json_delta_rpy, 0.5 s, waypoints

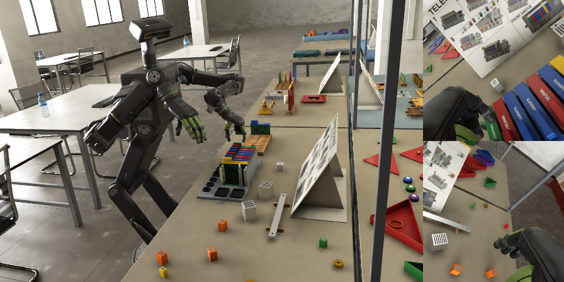R 381 -451 337, 0 0 -100, 94 -34 0, 96, tips 15 -12 123, 21 106 124, 4 106 125, -13 107 122, -28 104 102. L 414 -19 151, -3 0 -100, -100 -1 3, 35, tips 15 -12 125, 15 -81 125, 6 -44 74, -10 -41 65, -21 -40 58. Base. Camera 855 -1504 756, -33 87 -36, 94 32 -10

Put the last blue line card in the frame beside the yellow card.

{"right": {"position": {"x": -0.1, "y": -0.5, "z": 0.3}, "rotation": {"roll": -0.1, "pitch": 0.0, "yaw": 0.0}, "thumb": {"thumb_x": -0.1, "thumb_y": 0.0, "thumb_z": 0.0}}, "left": {"position": {"x": -0.6, "y": 197.0, "z": -4.4}, "rotation": {"roll": -0.1, "pitch": 0.5, "yaw": -0.5}, "thumb": {"thumb_x": -0.2, "thumb_y": -0.2, "thumb_z": 0.0}, "index": {"index_x": 0.1, "index_y": 0.6, "index_z": 0.0}, "middle": {"middle_x": 0.0, "middle_y": 0.0, "middle_z": 0.2}, "ring": {"ring_x": 0.0, "ring_y": 1.0, "ring_z": 1.2}, "little": {"little_x": -0.2, "little_y": 0.1, "little_z": 0.6}}, "base": {"forward": -0.1, "left": 0.1, "turn_left": 0.0}}
